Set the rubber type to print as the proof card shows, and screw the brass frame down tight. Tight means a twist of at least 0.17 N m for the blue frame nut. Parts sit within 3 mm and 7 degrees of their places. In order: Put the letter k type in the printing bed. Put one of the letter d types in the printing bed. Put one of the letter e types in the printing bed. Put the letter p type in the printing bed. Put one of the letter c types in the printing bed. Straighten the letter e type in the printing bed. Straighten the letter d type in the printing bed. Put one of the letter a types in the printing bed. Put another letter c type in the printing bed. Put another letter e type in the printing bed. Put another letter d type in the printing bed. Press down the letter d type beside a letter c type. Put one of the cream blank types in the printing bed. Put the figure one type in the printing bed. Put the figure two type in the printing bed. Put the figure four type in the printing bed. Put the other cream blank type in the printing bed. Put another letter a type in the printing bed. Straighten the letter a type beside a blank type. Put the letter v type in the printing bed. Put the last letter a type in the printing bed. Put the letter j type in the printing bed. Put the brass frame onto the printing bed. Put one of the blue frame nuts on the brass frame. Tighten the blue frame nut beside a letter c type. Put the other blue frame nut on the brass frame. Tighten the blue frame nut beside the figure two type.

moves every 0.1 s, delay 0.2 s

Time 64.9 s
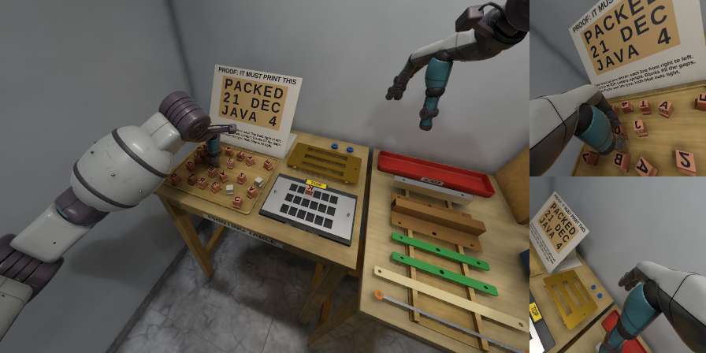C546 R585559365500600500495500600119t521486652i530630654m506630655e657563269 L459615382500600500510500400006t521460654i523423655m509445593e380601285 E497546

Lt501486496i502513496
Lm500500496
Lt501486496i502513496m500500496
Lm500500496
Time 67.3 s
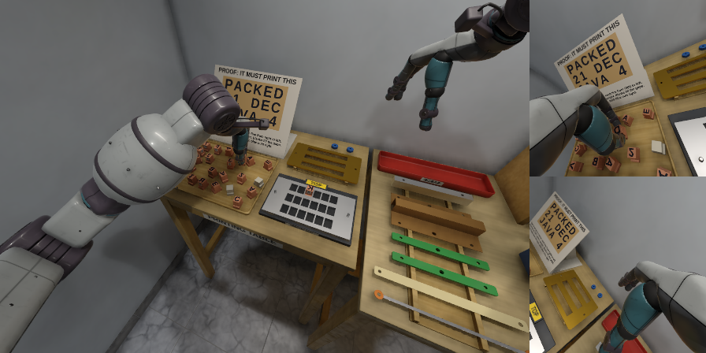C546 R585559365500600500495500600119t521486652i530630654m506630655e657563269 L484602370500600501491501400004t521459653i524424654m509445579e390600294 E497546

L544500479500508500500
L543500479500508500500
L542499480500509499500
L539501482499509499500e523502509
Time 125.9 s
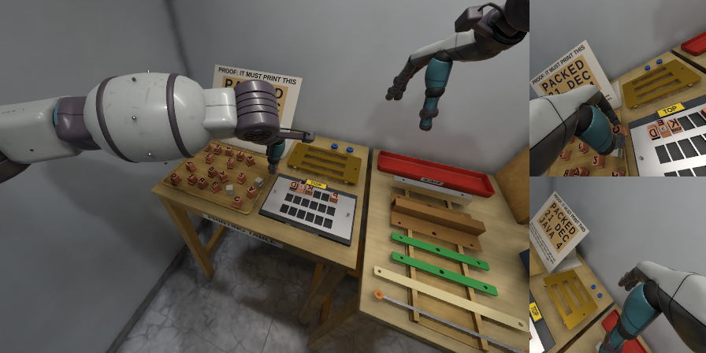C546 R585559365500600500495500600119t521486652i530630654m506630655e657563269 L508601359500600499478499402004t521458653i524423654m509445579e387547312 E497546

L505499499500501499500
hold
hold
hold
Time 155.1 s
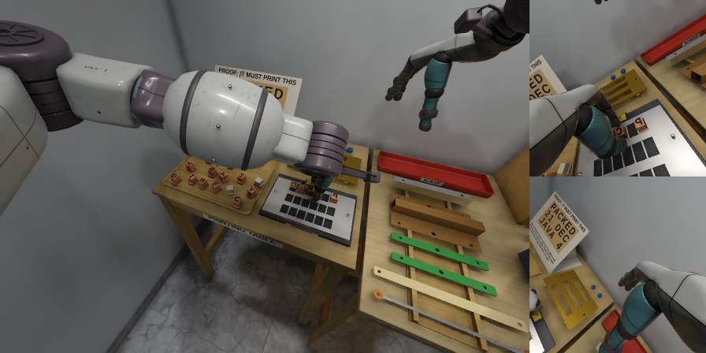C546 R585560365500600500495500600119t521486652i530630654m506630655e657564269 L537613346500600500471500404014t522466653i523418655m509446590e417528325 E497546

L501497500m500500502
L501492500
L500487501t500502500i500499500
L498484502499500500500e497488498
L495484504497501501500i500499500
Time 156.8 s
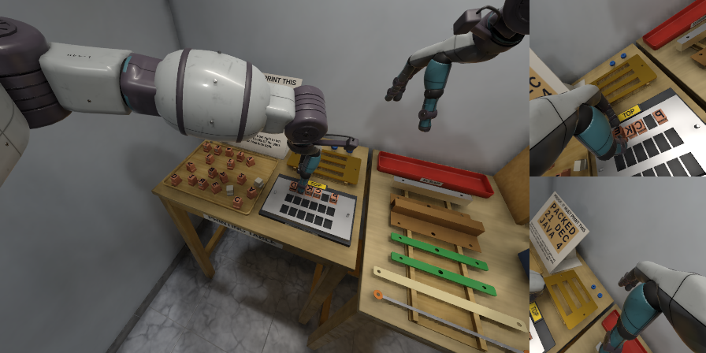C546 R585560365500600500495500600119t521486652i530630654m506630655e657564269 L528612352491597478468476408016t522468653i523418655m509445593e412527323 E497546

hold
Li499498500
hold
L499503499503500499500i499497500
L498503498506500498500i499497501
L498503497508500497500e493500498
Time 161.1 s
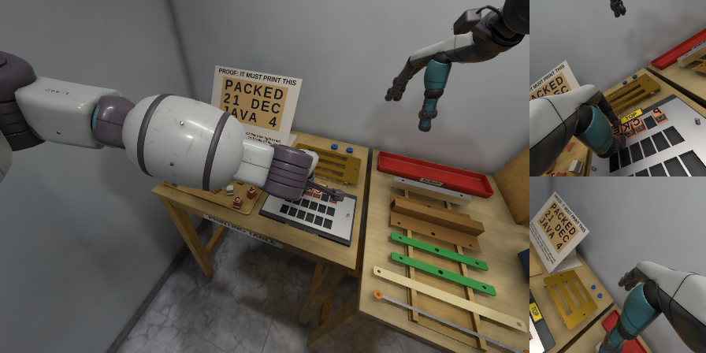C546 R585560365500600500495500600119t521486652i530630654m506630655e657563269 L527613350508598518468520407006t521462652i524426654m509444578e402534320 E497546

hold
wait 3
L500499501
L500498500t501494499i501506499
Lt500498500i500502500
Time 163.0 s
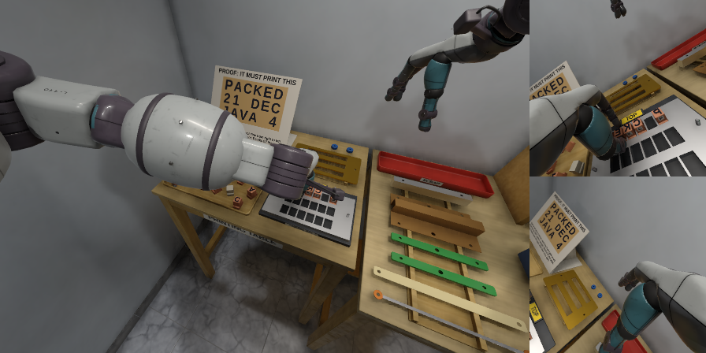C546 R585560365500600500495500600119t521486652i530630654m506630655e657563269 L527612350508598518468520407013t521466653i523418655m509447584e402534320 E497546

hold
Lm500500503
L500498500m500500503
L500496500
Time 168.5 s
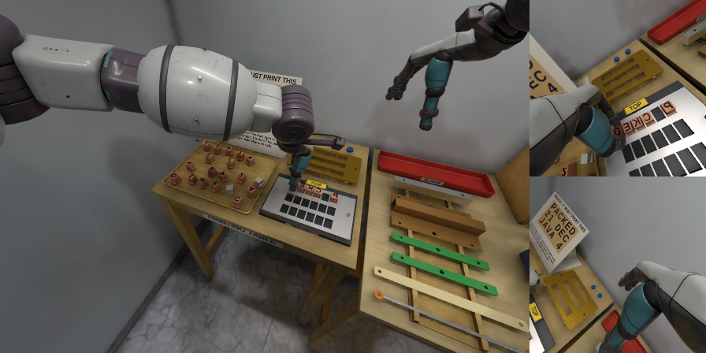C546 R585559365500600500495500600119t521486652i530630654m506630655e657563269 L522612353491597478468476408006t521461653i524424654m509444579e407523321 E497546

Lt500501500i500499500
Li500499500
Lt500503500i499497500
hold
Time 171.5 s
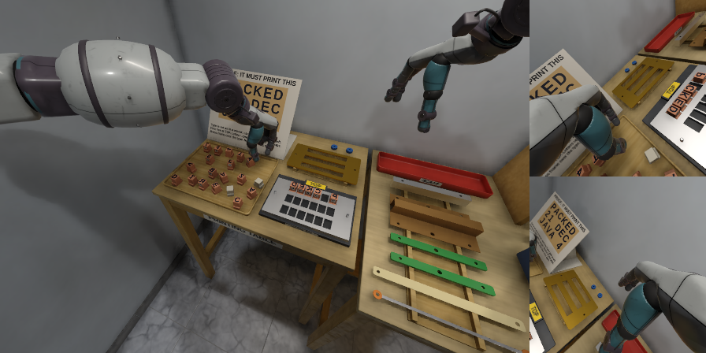C546 R585560365500600500495500600119t521486652i530630654m506630655e657564268 L496604377497600494430494429016t521467653i523416655m508446593e381528309 E497546

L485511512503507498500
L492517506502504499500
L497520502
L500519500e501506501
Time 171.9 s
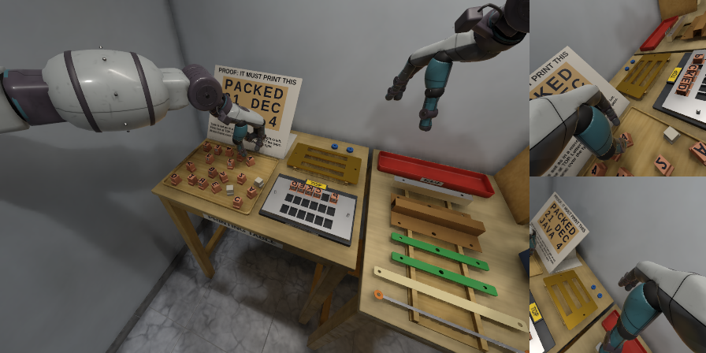C546 R585559365500600500495500600119t521486652i530630654m506630655e657563269 L488607384500600499421500438015t521467653i523417655m509446593e375533305 E497546

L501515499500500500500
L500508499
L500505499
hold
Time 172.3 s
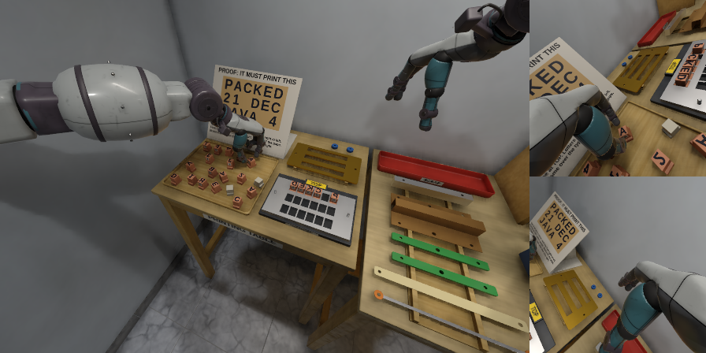C546 R585559365500600500495500600119t521486652i530630654m506630655e657563269 L487614384500600500421500439015t521467653i523417655m509446593e375536305 E497546

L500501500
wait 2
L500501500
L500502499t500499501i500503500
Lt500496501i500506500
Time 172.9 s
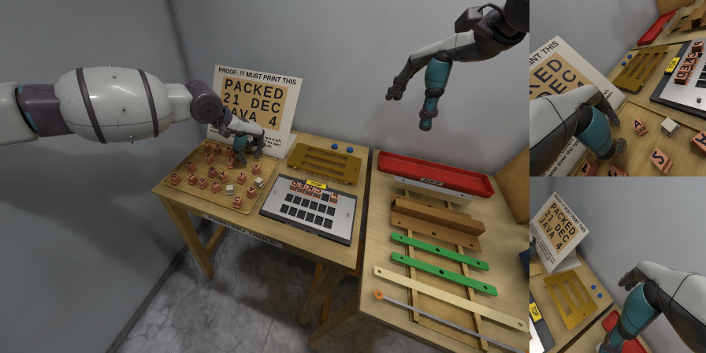C546 R585559365500600500495500600119t521486652i530630654m506630655e657563269 L487615384500600500421500439015t521467653i523417655m509446593e375537305 E497546

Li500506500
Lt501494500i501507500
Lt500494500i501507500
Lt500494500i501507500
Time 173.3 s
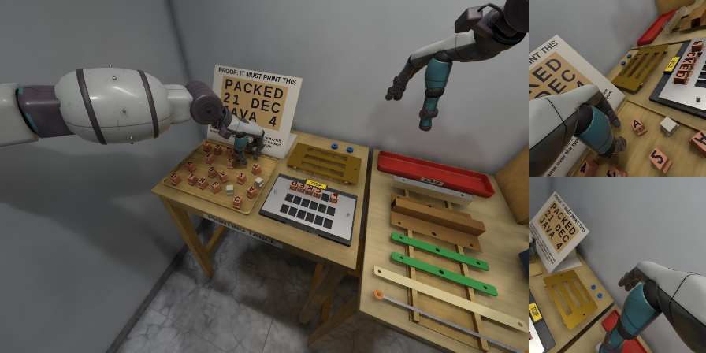C546 R585559365500600500495500600119t521486652i530630654m506630655e657563269 L487615384500600500421500439009t521464654i523422655m509446593e375537305 E497546

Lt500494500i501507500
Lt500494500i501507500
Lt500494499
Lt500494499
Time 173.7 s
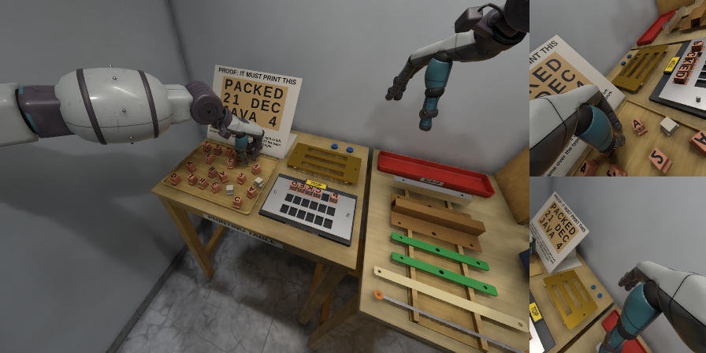C546 R585559365500600500495500600119t521486652i530630654m506630655e657563269 L487615384500600500421500439000t521457654i524430656m509446593e375537305 E497546

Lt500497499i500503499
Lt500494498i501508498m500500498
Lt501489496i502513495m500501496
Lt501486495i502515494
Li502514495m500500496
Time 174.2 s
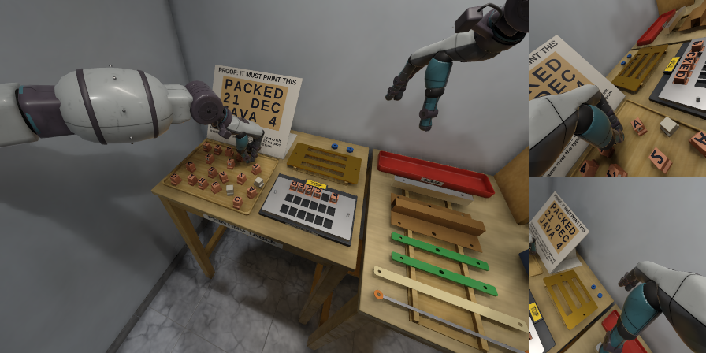C546 R585559365500600500495500600119t521486652i530630654m506630655e657563269 L487615384500600500421500439000t521451653i525435655m509446592e375537305 E497546

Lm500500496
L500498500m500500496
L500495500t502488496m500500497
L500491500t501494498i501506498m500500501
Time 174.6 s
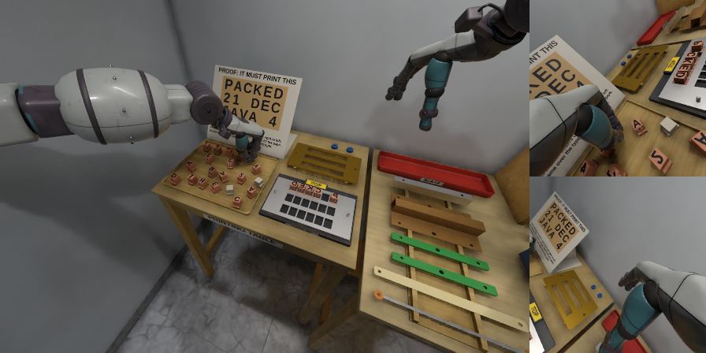C546 R585559365500600500495500600119t521486652i530630654m506630655e657563269 L487615384500600500421500439000t521450653i525436655m509446587e375537305 E497546

L500489499t501506500i499492500m500500505
L501487497t501515500i498482500m500499508
L503486495500499500500t500515501i497479501
L506491489500497500500i499488500e498490498
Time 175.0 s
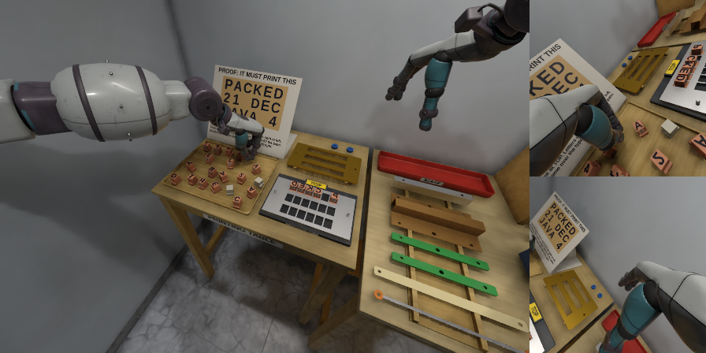C546 R585559365500600500495500600119t521486652i530630654m506630655e657563269 L487612384500600500421500439000t521452653i525435655m509447587e375536305 E497546

L508497484500496500500
L509500481500495500500t500501500
L509501483500495500500
L507500487500497500500
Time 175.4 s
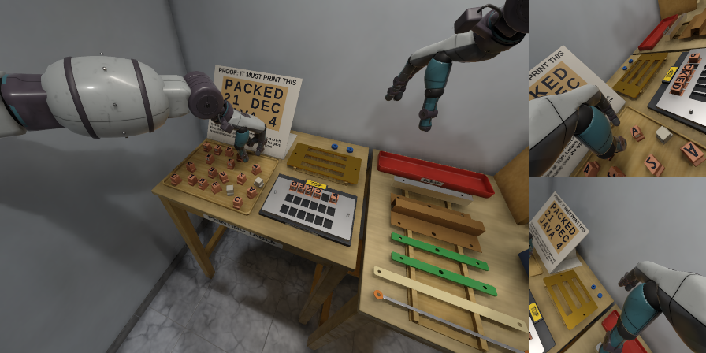C546 R585560365500600500495500600119t521486652i530630654m506630655e657563269 L490608380500600500423500436015t521466654i523417655m509445593e374533304 E497546

L505500492
L502501496499499500500
L501502498
L500502500500500500500
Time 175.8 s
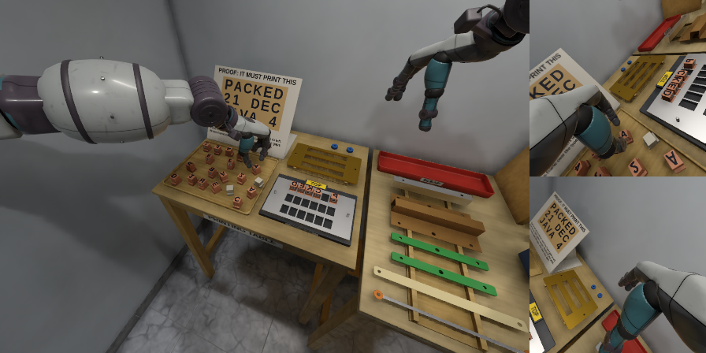C546 R585560365500600500495500600119t521486652i530630654m506630655e657563269 L493608374500600500426500433015t521466653i523417655m509445593e373533304 E497546

hold
hold
hold
L501501500
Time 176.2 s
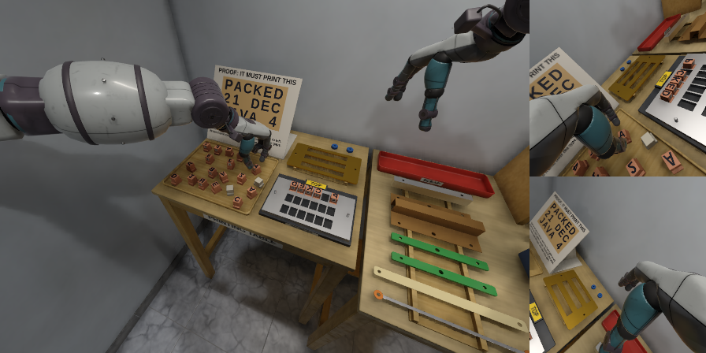C546 R585560365500600500495500600119t521486652i530630654m506630655e657563269 L493609374500600500426500432015t521466653i523417655m509445593e373533304 E497546

L501503501
L501505501
L500507500e502500501
L500508500
L500508500
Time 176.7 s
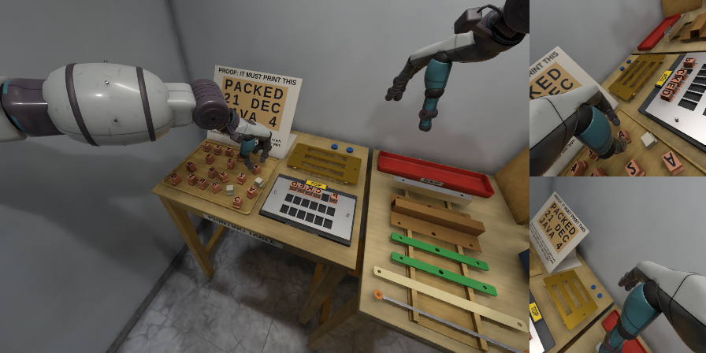C546 R585560365500600500495500600119t521486652i530630654m506630655e657563269 L493611374500600500426500432015t521466653i523417655m509445593e374534304 E497546

L500508499
L500506500
L500505500
L500504500
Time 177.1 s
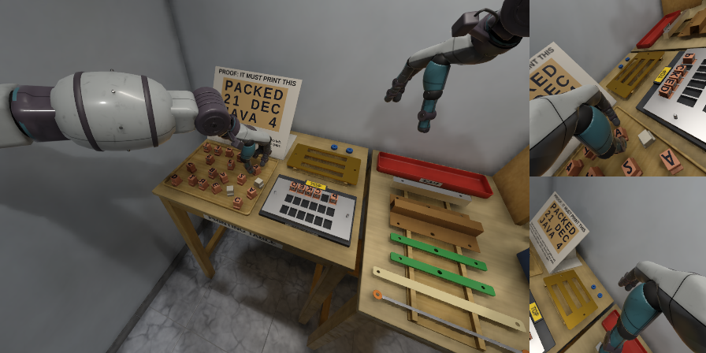C546 R585561365500600500495500600119t521486652i530630654m506630655e657564268 L493615374500600500426500432015t521466653i523417655m509445593e374536304 E497546

L500502500
hold
L500501500t500498500i500501500
Lt500495500i500504500
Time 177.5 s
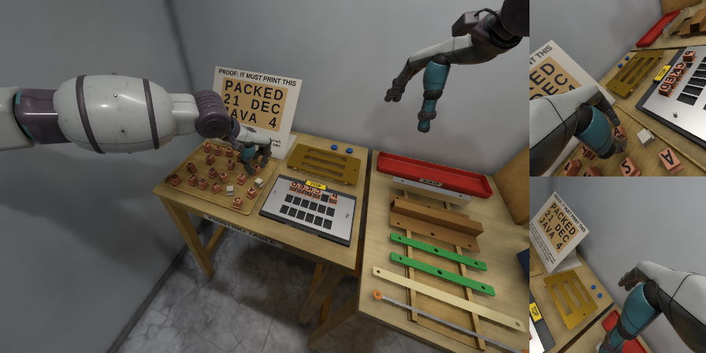C546 R585561365500600500495500600119t521486652i530630654m506630655e657564268 L493616374500600500426500432015t521466653i523417655m509445593e374537305 E497546

Lt500495500i500504500
Lt500495500i500505500
Lt500495500i500505500
Lt500495500i501505500
Lt500497499i500503499
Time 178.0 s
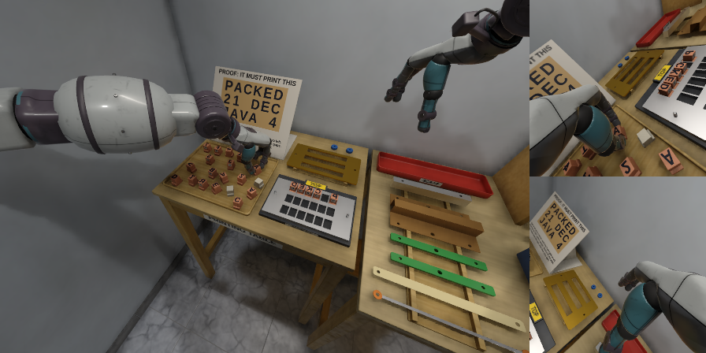C546 R585561365500600500495500600119t521486652i530630654m506630655e657564268 L493616374500600500426500432007t521461653i523422655m509445593e374537305 E497546

Lt501492497i501508497m500500497
Lt501487496i502512496m500501496
Lt501486496i502513496m500500496
Li502513496m500500496
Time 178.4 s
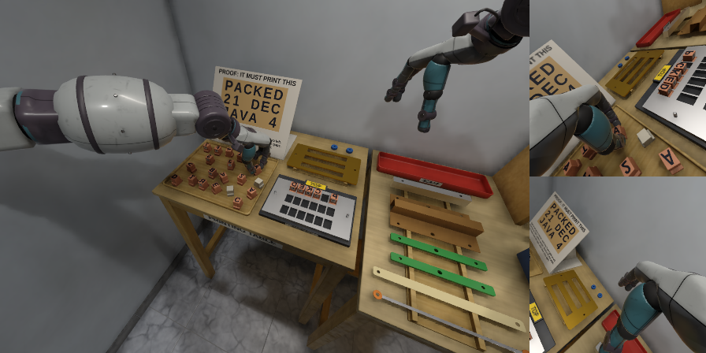C546 R585561365500600500495500600119t521486652i530630654m506630655e657564268 L493616374500600500426500432005t521460653i524423655m509445592e374537305 E497546

Lm500500496
Lm500500496
Lm500500496
hold
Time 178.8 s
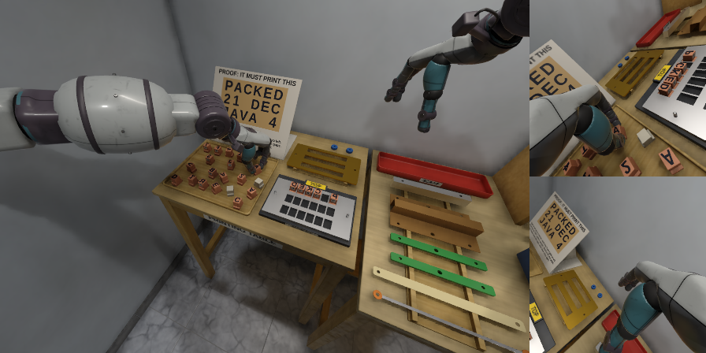C546 R585561365500600500495500600119t521486652i530630654m506630655e657564268 L493616374500600500426500432004t521459653i524424655m509446586e374537305 E497546

L500499500t502487496m500500496
L500497500
L500495500
L501491500m500499498
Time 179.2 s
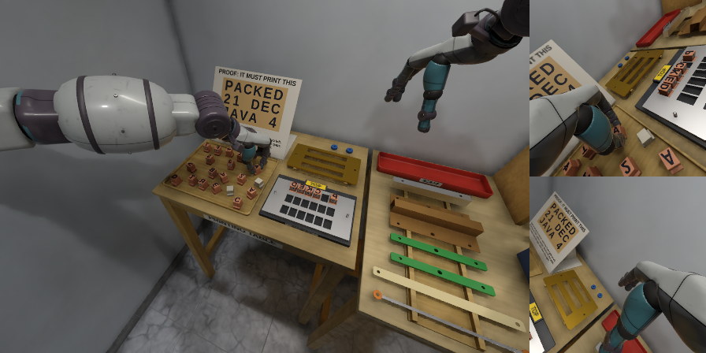C546 R585561365500600500495500600119t521486652i530630654m506630655e657564268 L493616374500600500426500432004t521459653i524424655m509445581e374537304 E497546

L501488500
L501485500
L501483499e500489500
L502483498500499500500
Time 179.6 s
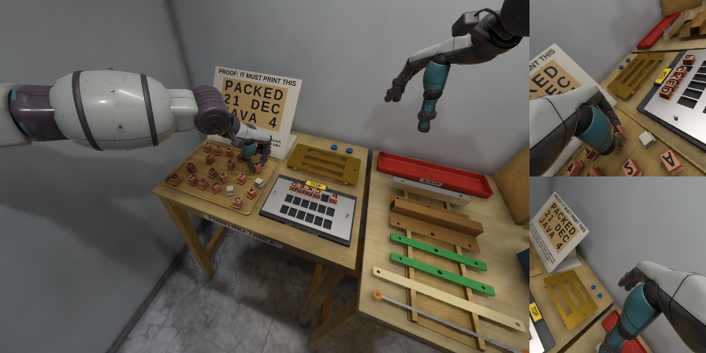C546 R585561365500600500495500600119t521486652i530630654m506630655e657564268 L493613374500600500426500432004t521459653i524424655m509445579e374535304 E497546

L505484496500498500500
L512485494500497500500
L518489489499495500500
L525493485500493501500e515491510
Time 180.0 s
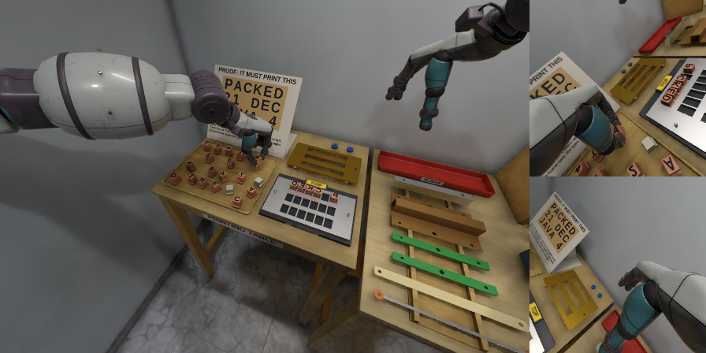C546 R585559365500600500495500600119t521486652i530630654m506630655e657563269 L494604373500600500427500431004t521459653i524424655m509444579e374530304 E497546

L531496482500491501500
L537499479500490500500
L539502477500489500500e530501519
L540500476501489500500
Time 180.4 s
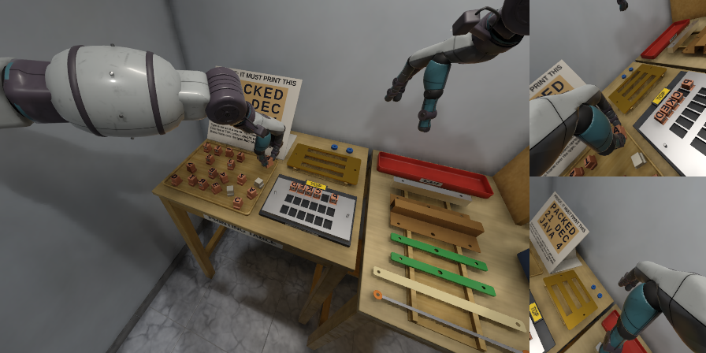C546 R585560365500600500495500600119t521486652i530630654m506630655e657564268 L504602367500600500435500424004t521459653i524424655m509444579e380528308 E497546

L540500476500489500500
L540500476500489500500e541500520
L539501476500489501500
L537500478501490501500
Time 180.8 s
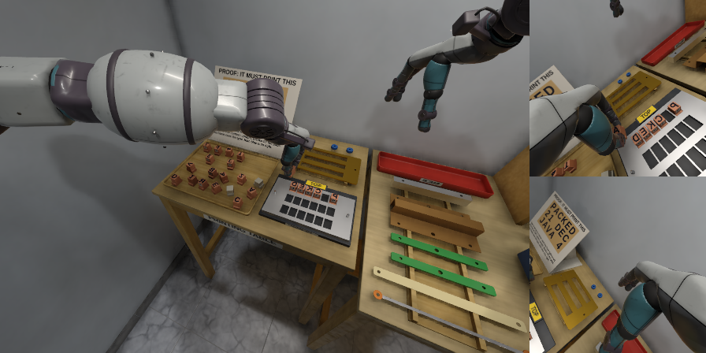C546 R585560365500600500495500600119t521486652i530630654m506630655e657564268 L521602357500600499448500415004t521459653i524424655m509444579e393529316 E497546

L534500480500491500500e540499514
L527502483500492500500
L520504487500494500500
L514506491500496500500
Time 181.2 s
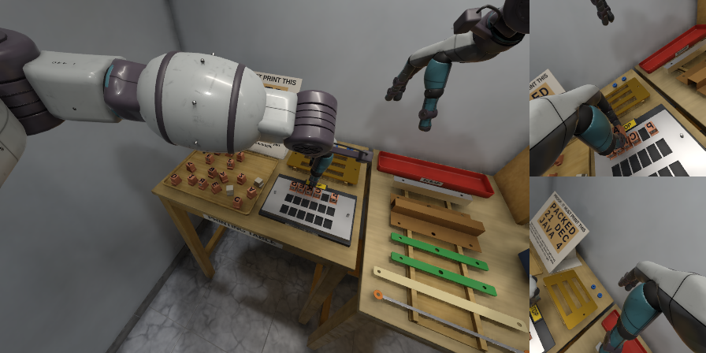C546 R585560365500600500495500600119t521486652i530630654m506630655e657563269 L536602348500600499461499408004t521459653i524424655m509444579e411529323 E497546

L509506495
L504506497501499500500
L501504499
hold
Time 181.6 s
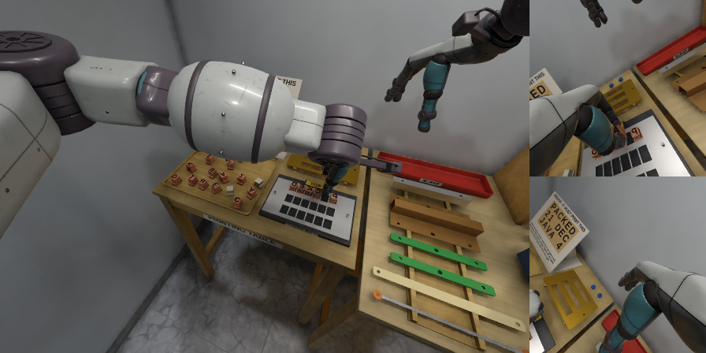C546 R585560365500600500495500600119t521486652i530630654m506630655e657564268 L543605344500600499468499405004t521459653i524424655m509444579e419531326 E497546

hold
hold
L500502500
L500504499
L501505499499499500500
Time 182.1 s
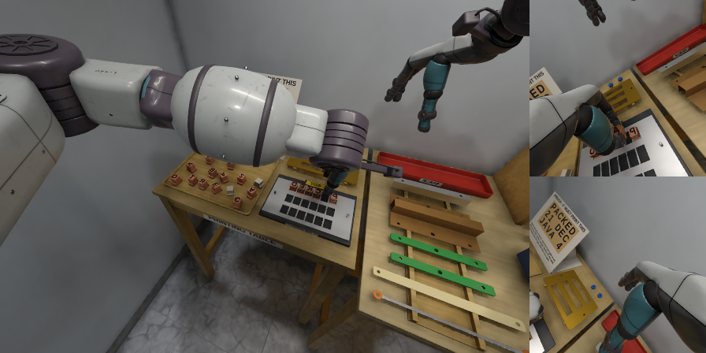C546 R585560365500600500495500600119t521486652i530630654m506630655e657564268 L543606343500600500468500405004t521459653i524424655m509444579e420532326 E497546

L501505499
L501505499e503499501
L500506500
L500506500
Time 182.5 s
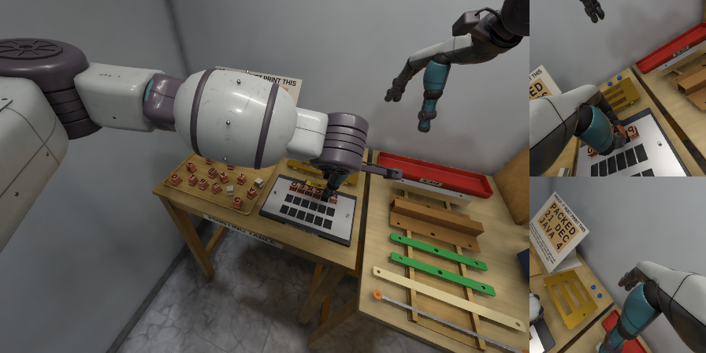C546 R585560365500600500495500600119t521486652i530630654m506630655e657564268 L544608343500600499469499405004t521459653i524424655m509444579e421533326 E497546

L500505501
L500506500
L500506500
L500505500
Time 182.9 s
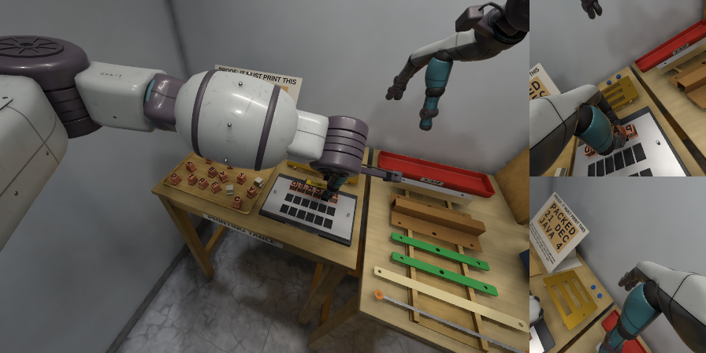C546 R585559365500600500495500600119t521486652i530630654m506630655e657563269 L544609343500600499469499405004t521459653i524424655m509444579e421533326 E497546

L500503500
L500502500
hold
L500502500
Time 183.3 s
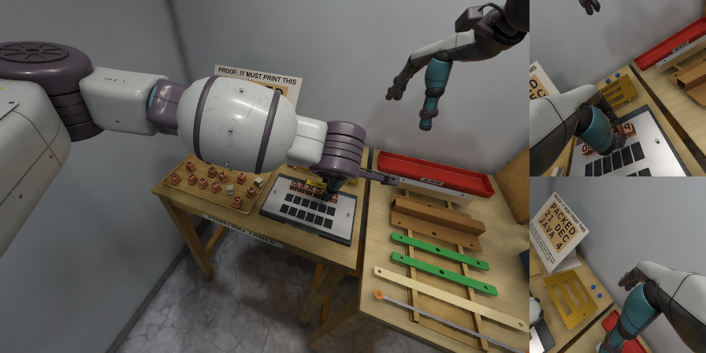C546 R585559365500600500495500600119t521486652i530630654m506630655e657563269 L544611343500600499469499405004t521459653i524424655m509444579e421534326 E497546

hold
L500502500
hold
L500501500t503487496
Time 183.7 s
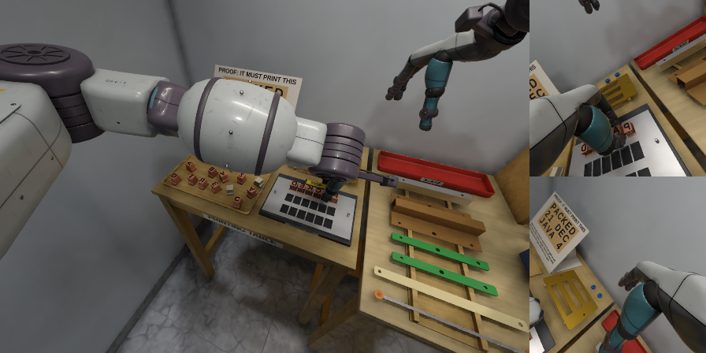C546 R585559365500600500495500600119t521486652i530630654m506630655e657563269 L544612343500600499469499405004t521459653i524424655m509444579e421535326 E497546

L500502500
hold
hold
hold
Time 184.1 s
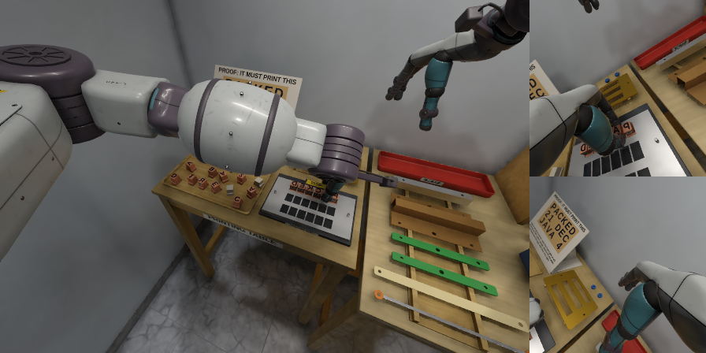C546 R585559365500600500495500600119t521486652i530630654m506630655e657563269 L544612343500600499469499405004t522459653i524424655m509444579e421535326 E497546

L500500499t501494498i501507498
Lt500499500i500501500
Lt500501500i500499500
hold
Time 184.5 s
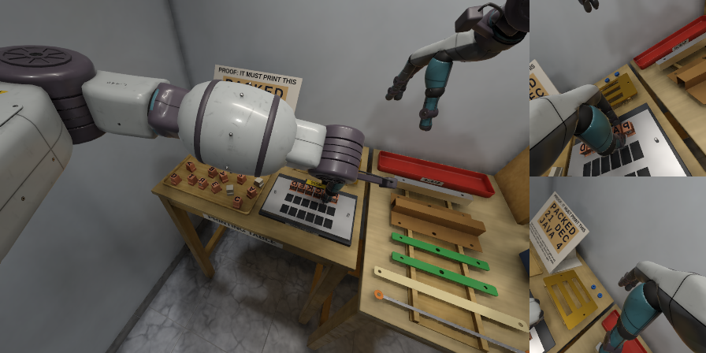C546 R585559365500600500495500600119t521486652i530630654m506630655e657563269 L544612343500600499469500405005t522459653i524423655m509444579e421535326 E497546

Lt500501500i500499500
hold
Lt500504500i499497500
Lt500503500i499496500
